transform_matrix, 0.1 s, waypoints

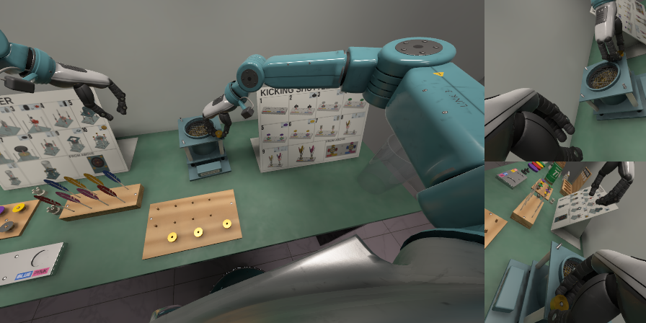R 565 -80 156, 1 0 -100, 48 88 0, 17, tips 15 29 124, 21 62 125, 3 60 125. L 634 189 253, 0 0 -100, -59 80 0, 19, tips 15 -30 125, 21 -64 126, 4 -64 125. Base. Head -19 53. Camera 156 -24 530, 57 -20 -80, -33 -95 0
right matrix: -0.876 0.483 0.008 0.565 0.483 0.876 0.001 -0.080 -0.006 0.005 -1.000 0.156; gripper: 0.017; thumb: 0.015 0.029 0.124; index: 0.021 0.062 0.125; middle: 0.003 0.060 0.125
left matrix: -0.805 -0.594 0.000 0.634 -0.594 0.805 0.000 0.189 0.000 0.000 -1.000 0.253; gripper: 0.019; thumb: 0.015 -0.030 0.125; index: 0.021 -0.064 0.126; middle: 0.004 -0.064 0.125
base: 0.000 0.000 0.000
head: -0.331 0.921

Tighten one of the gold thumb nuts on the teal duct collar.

right matrix: -0.644 0.765 0.003 0.564 0.765 0.644 0.001 -0.079 -0.001 0.003 -1.000 0.156; gripper: 0.002; thumb: 0.017 0.042 0.121; index: 0.021 0.054 0.123; middle: 0.004 0.054 0.123
left matrix: -0.810 -0.586 0.007 0.634 -0.586 0.810 0.000 0.189 -0.006 -0.005 -1.000 0.253; index: 0.021 -0.065 0.126
head: -0.329 0.921
